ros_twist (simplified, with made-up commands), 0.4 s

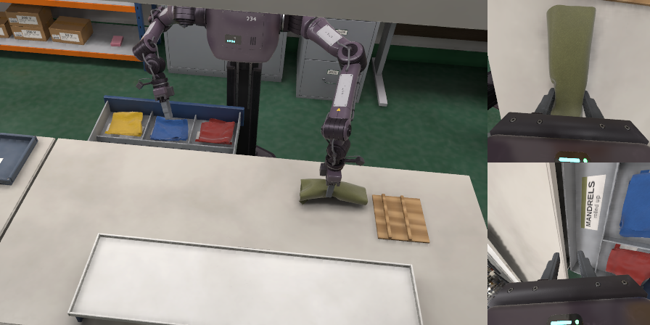R 295 -280 896, 47 29 -83, -87 -1 -50, 35. L 588 374 865, 0 1 -100, 100 1 0, 50. Base. Camera 1713 123 2130, -69 -4 -72, -9 100 3

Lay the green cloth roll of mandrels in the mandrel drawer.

right_twist: {linear: {x: 0.000, y: 0.000, z: 0.000}, angular: {x: 0.00, y: 0.00, z: 0.00}}
right_gripper: {position: 0.035}
left_twist: {linear: {x: -0.032, y: -0.048, z: 0.046}, angular: {x: 0.00, y: 0.00, z: 0.00}}
left_gripper: {position: 0.041}
cmd_vel: {linear: {x: 0.000, y: 0.000}, angular: {z: 0.000}}
